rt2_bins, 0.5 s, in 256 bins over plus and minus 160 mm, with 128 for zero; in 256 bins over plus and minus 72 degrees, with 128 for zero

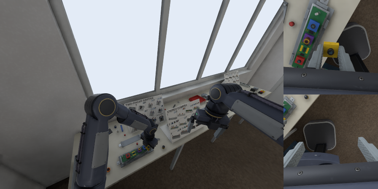R 400 -198 428, 0 0 -100, 0 -100 0, 110. L 414 58 152, 0 -1 -100, -49 -87 1, 29. Base. Camera 59 20 831, 81 20 -55, 24 -97 0

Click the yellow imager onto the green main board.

0 128 128 128 128 128 128 0 126 204 102 128 128 96 254 128 128 128
